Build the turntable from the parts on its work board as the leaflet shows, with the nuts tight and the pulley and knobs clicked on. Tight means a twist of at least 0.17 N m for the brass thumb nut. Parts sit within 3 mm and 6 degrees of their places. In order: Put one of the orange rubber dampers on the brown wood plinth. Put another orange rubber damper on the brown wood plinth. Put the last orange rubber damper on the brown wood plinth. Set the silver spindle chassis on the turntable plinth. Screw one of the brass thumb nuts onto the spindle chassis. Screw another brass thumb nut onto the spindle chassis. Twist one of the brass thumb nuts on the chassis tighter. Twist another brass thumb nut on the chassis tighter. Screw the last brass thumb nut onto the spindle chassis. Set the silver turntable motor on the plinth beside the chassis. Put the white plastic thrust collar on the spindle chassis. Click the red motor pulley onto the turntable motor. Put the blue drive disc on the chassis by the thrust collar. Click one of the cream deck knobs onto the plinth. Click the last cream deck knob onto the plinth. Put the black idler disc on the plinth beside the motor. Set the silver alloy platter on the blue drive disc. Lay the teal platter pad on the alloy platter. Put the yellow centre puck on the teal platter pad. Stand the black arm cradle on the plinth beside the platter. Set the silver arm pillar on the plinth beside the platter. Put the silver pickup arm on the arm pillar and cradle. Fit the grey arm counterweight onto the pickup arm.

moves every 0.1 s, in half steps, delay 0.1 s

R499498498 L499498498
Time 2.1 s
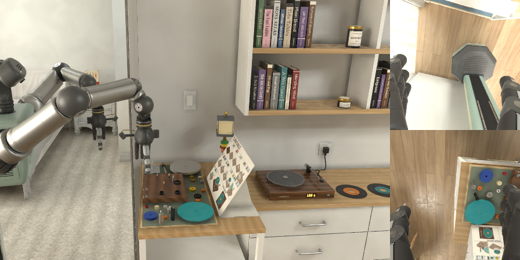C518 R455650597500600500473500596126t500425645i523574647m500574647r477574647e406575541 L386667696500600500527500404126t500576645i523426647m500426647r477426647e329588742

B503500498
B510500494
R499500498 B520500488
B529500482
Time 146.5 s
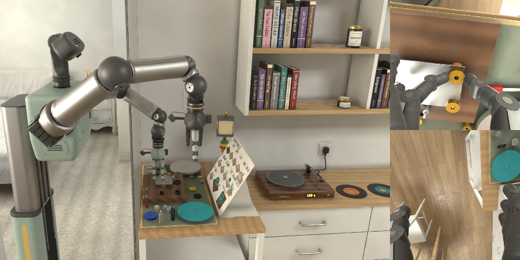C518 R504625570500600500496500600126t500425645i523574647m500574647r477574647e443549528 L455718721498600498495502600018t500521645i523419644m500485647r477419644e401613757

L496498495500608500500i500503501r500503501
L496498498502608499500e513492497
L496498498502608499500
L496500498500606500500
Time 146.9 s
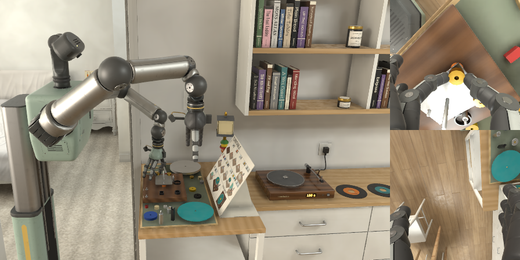C518 R504625570500600500496500600126t500425645i523574647m500574647r477574647e443550528 L455718721497600500569502573018t500521645i523422645m500485647r477422645e402612756

L494500499500606500500m500514495
L496500501500606500500
L496500501500608500500t500493497m500510496
L497500500500608500500t500498499m500504499
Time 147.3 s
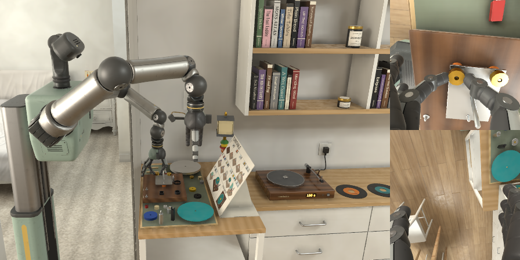C518 R504625570500600500496500600126t500425645i523574647m500574647r477574647e443550528 L454719721498600502600502502018t500521645i523422645m500485647r477422645e403612756

L498498501500592500500t500501500m500499500
L501498502500518503500
L503498500499438506500t500501500e516500495
L502498499498400504500t500501500m500499500
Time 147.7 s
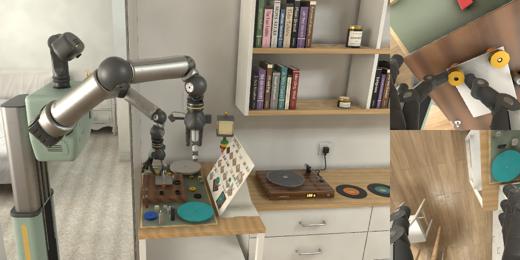C518 R504625570500600500496500600126t500425645i523574647m500574647r477574647e443550528 L454719721497600502594504467021t500522645i523422645m500483647r477422645e403612756

L500496497498394501500t500503500m500498500
L498496497500392500500t500504500m500497499
L499496498500392500500t500503500
L498498497500394500500t500501500i500497499r500497499e494498502
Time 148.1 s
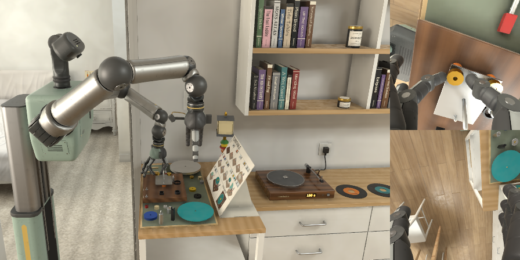C518 R504625570500600500496500600126t500425645i523574647m500574647r477574647e443550528 L455718721496600498589505545027t500525645i523422645m500480647r477422645e403612756

L499498498500394500500t500499500i500486493m500498500r500486493
L499498498500394500500i500483491r500483491
L498498497500392500500t500498500i500479486m500501501r500479486
L498498497500394500500t500495500m500503500
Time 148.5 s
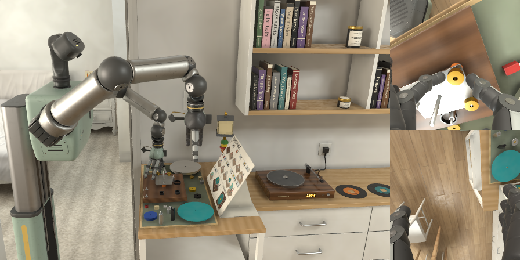C518 R504625570500600500496500600126t500425645i523574647m500574647r477574647e443550528 L455718721498600495531505595029t500525645i523408638m500478646r477408638e400612757

L498498497500406500500t500496499i500493494m500504499r500493494
L499500498500480500500t500499500i500497497m500502500r500497497
L497500500500562500500t500497499m500503499e513496497
L499498498500600500500t500494498i500501500m500509497r500501500
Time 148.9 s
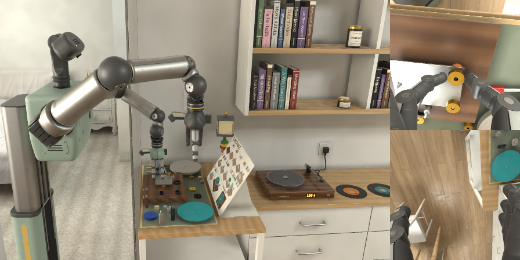C518 R504625570500600500496500600126t500425645i523574647m500574647r477574647e443550528 L455719721500600495495505600023t500522645i523400631m500481646r477400631e398612758

L499496498502608499500t500490497i500503503m500515495r500503503
L498498497500608500500t500490497i500505504m500515495r500505504
L499498498500608500500t500490497i500505504r500505504
L497496500500606500500t500491497i500506504m500512496r500506504
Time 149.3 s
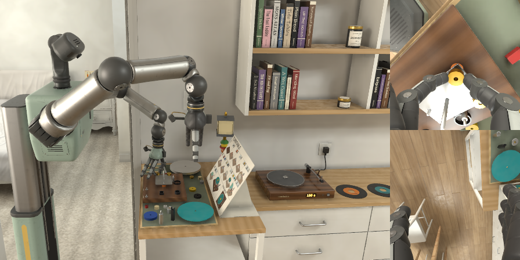C518 R504625570500600500497500600126t500425645i523574647m500574647r477574647e443550528 L455719721496600496568505573018t500520644i523405636m500484646r477405636e401612757

L497496500500608500500t500493498i500505504m500511496r500505504e516496495
L499496498500608500500t500494498i500504503m500509497r500504503
L499496498502608499500t500496499i500503502m500506498r500503502
L497496500502606499500t500499499i500501500m500502499r500501500
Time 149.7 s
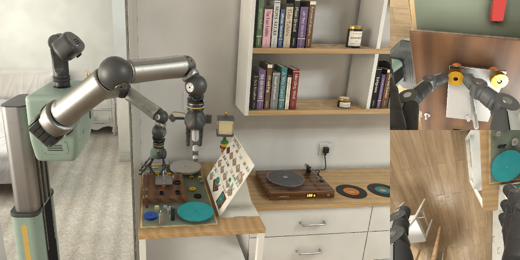C518 R504625570500600500496500600126t500425645i523574647m500574647r477574647e443549528 L455719721495600500600505501018t500520644i523410639m500484646r477410639e404612756

L497498500500592500500t500501500i500498499m500500499r500498499
L499498498500520500500m500499500e510496497
L499498498500438500500
L498498497500400500500t500501500m500499500
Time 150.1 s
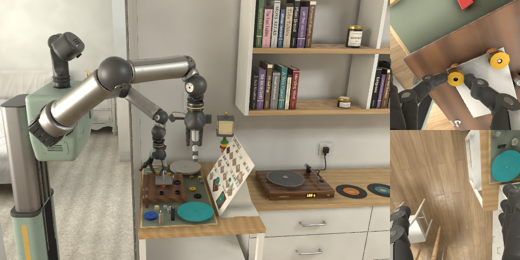C518 R504625570500600500496500600126t500425645i523574647m500574647r477574647e443550528 L455718722495600502594505467021t500521645i523409639m500482646r477409639e405611756

L498498497500392500500t500502500m500498500
L498496497500392500500t500502500
L498498497500394500500
L499498498500394500500i500495496m500498500r500495496
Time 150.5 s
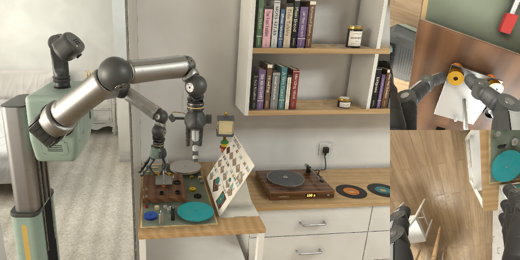C518 R504625570500600500496500600126t500425645i523574647m500574647r477574647e443550528 L455718721495600498590505544025t500523645i523409638m500480646r477409638e403612756

L499498498500394500500i500493495r500493495e493494503
L499498498500392500500i500493494m500498500r500493494
L499498498502392499500t500499500i500492493m500501500r500492493
L496498498500392500500t500500501m500501500
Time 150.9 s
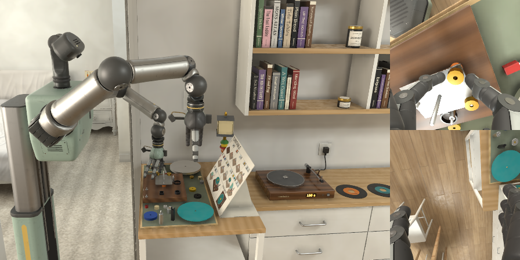C518 R504625570500600500496500600126t500425645i523574647m500574647r477574647e443550528 L455718721498600495530505595027t500524645i523403634m500478646r477403634e400611757

L499498498500408500500t500497499i500497498m500506499r500497498
L499498498500482500500t500499500i500498499m500501500r500498499
L499498498500562500500
L499498498500600500500t500495499i500501501m500505499r500501501
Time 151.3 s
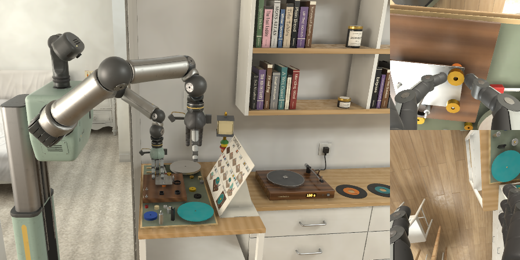C518 R504625570500600500496500600126t500425645i523574647m500574647r477574647e443550528 L455718721500600495495505600023t500522645i523397629m500481646r477397629e398612758

L499498498500608500500t500491497i500504503m500512496r500504503
L499498498500606500500t500489497i500507505m500515495r500507505e519496495
L497496500502608499500i500507505r500507505
L497496500502608499500t500491497i500506505m500514495r500506505
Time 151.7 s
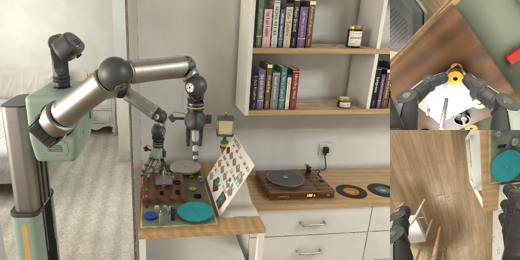C518 R504625570500600500497500600126t500425645i523574647m500574647r477574647e443550528 L455719721497600496568505573018t500519644i523404634m500483646r477404634e401612757

L496498498500606500500i500507504m500514495r500507504
L497498500500608500500t500493498i500507504m500512496r500507504
L497496500500606500500t500495498i500504502m500508497r500504502e516494495
L497496500502608499500t500498499i500498499m500503499r500498499
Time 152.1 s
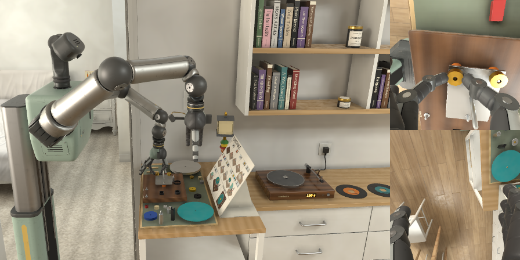C518 R504625570500600500496500600126t500425645i523574647m500574647r477574647e443550528 L455719721495600499600505502018t500519644i523412639m500483646r477412639e403612756

L497498500502594499500t500500499i500494497m500499500r500494497
L496498498500518500500t500501500
L496498498500438500500m500499500
L499498498500400500500m500499500
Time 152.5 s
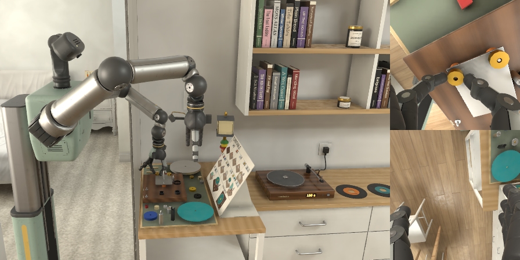C518 R504625570500600500496500600126t500425645i523574647m500574647r477574647e443550528 L455718721495600502594505467021t500521644i523406636m500482646r477406636e404611756

L499498498500392500500t500501500m500498500
L499498498500392500500m500498500
L499498498500392500500t500501500e494500502
L499498498500392500500i500499499r500499499
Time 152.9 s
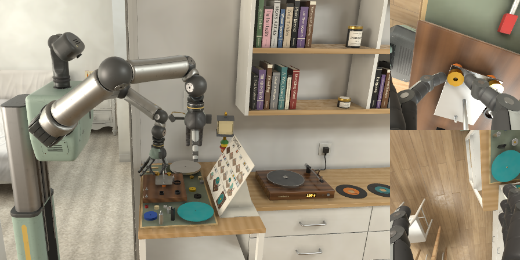C518 R504625570500600500496500600126t500425645i523574647m500574647r477574647e443550528 L455719722496600498589505545024t500522645i523406636m500480646r477406636e402612756

L498498497500394500500t500501500i500496496m500499500r500496496
L498496497500394500500t500501500i500494495m500498500r500494495
L498496497500394500500t500499500i500492493m500501500r500492493
L499498496500394500500t500499500m500501500e494498502
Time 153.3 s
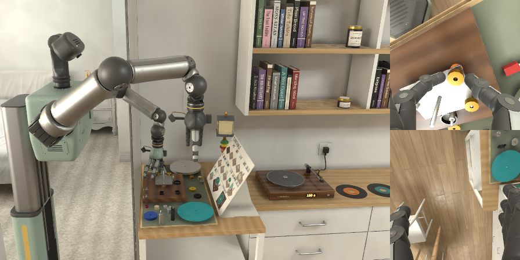C518 R504625570500600500496500600126t500425645i523574647m500574647r477574647e443550528 L455718721498600495530505595027t500523645i523402633m500479646r477402633e400612757

L500498497500400500500t500496499i500499499m500507498r500499499
L499498498500438500500t500501500i500499499m500501500r500499499
L496498498500478500500t500498500m500501500
Lt500495499i500503502m500506499r500503502
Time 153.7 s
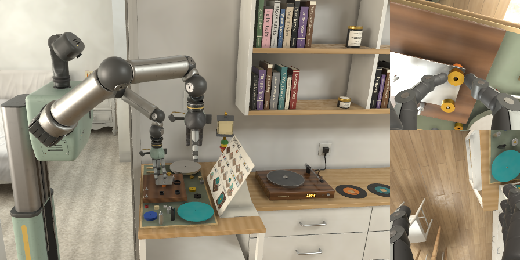C518 R504625570500600500496500600126t500425645i523574647m500574647r477574647e443550528 L455719721501600495473505596023t500522644i523398630m500482646r477398630e398612758

Lt500490497i500506505m500513496r500506505
L499498498500508500500t500490497i500506505m500514495r500506505
L499498498500544500500t500489497i500506505m500514495r500506505
L499498498500584500500i500507505r500507505
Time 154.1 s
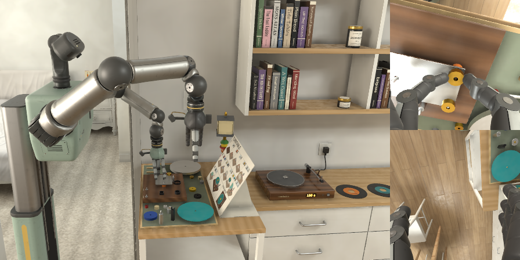C518 R504625570500600500496500600126t500425645i523574647m500574647r477574647e443550528 L455718721501600495479505598018t500520644i523404634m500484645r477404634e398612758

L499498498502604499500t500490497i500507504m500513495r500507504
L499498498502608499500t500491497i500507504m500512496r500507504e519496495
L499498498500608500500t500493498i500507504m500510497r500507504
L499498498500606500500i500506504m500509497r500506504
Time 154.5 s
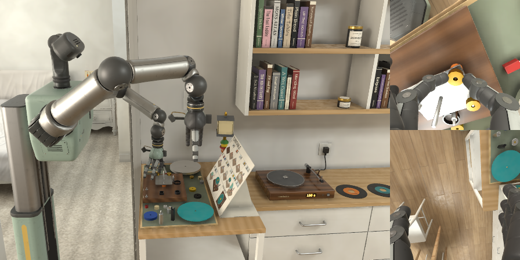C518 R504625570500600500496500600126t500425645i523574647m500574647r477574647e443550528 L455718721498600496552505585018t500520644i523412639m500483646r477412639e400612757

L496498498500608500500t500494498i500506503m500509497r500506503
L496498498500608500500t500495499i500506503m500507498r500506503
L498498497500608500500t500496499
L498498497500608500500t500497499i500501501m500505499r500501501e515494496
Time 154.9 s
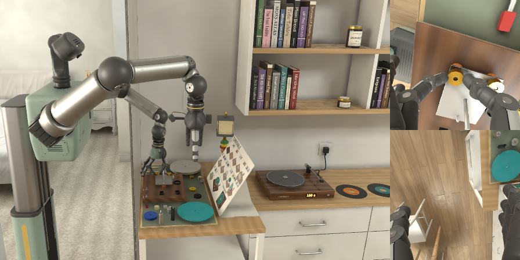C518 R504625570500600500497500600126t500425645i523574647m500574647r477574647e443550528 L455718721495600499598505521019t500520645i523419643m500483646r477419643e403612756

L497500500502606499500t500499499i500499500m500502499r500499500
L497500500502592499500t500500499i500498499m500499500r500498499
L496498498500518500500t500501500
L496498498500438500500m500499500
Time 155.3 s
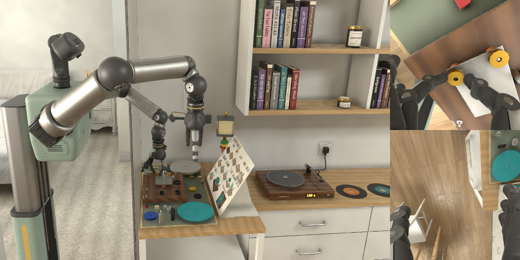C518 R504625570500600500496500600126t500425645i523574647m500574647r477574647e443550528 L455719722496600502589505456021t500521645i523419643m500482646r477419643e404611756

L499498498500402500500t500501500m500499500
L499498498500394500500t500502500m500497500
L499498498500392500500m500498500e500498500
L499496498500392500500
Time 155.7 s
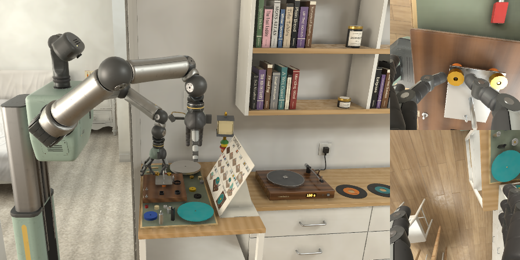C518 R504625570500600500496500600126t500425645i523574647m500574647r477574647e443550528 L455719721495600499596505526025t500523645i523418643m500480646r477418643e403612756

L500496497500394500500i500495497m500499500r500495497
L498500497500394500500i500488493m500498500r500488493
L498500497500392500500i500485490r500485490
L499498498500392500500t500498500i500484489m500501500r500484489
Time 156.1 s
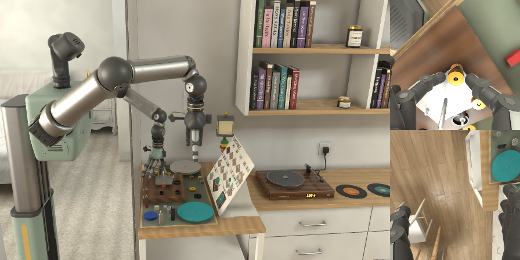C518 R504625570500600500496500600126t500425645i523574647m500574647r477574647e443550528 L455719721498600496549505587027t500524645i523411639m500479646r477411639e401612757

L498498497500394500500t500499500m500501500
L498498497500408500500t500496499i500496497m500506499r500496497
L499498498500482500500t500500501i500499499m500500501r500499499
L499498498500562500500t500499500m500499500e513494497
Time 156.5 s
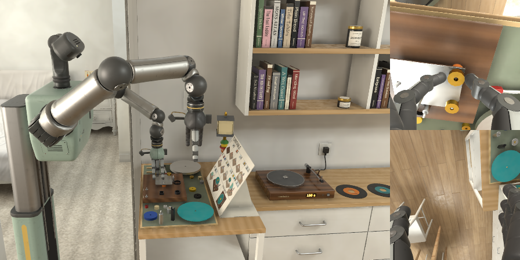C518 R504625570500600500496500600126t500425645i523574647m500574647r477574647e443550528 L455719721501600495483505598023t500523645i523398630m500481646r477399630e398613758

L499498498500600500500t500496499i500501500m500504499r500501500
L499498498502606499500t500491497i500505504m500512496r500505504
L496498498500608500500t500489496i500506505m500516494r500506505
L498498497500606500500i500506505m500513495r500506505
